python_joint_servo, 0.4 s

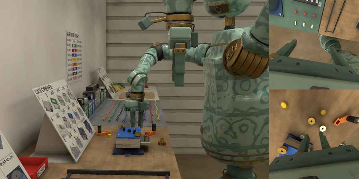R joints 104 35 -120 113 -116 76 -80, 416 -155 64, 1 0 -100, -69 -72 -1, 33. L joints 28 142 -20 128 160 -84 35, 275 413 325, 0 0 -100, 0 -100 0, 110. Torso joints 354. Base. Camera 324 1140 384, 8 -99 -12, -100 -8 0
right.servo_j([1.820, 0.616, -2.089, 1.976, -2.018, 1.324, -1.396])
right.gripper.move(0.033)
left.servo_j([0.486, 2.472, -0.342, 2.226, 2.784, -1.472, 0.607])
left.gripper.move(0.110)
torso.move(0.354)
base.move(0.000, 0.000, 0.000)

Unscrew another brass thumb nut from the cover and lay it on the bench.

right.servo_j([1.852, 0.472, -1.969, 1.799, -1.905, 1.443, -1.223])
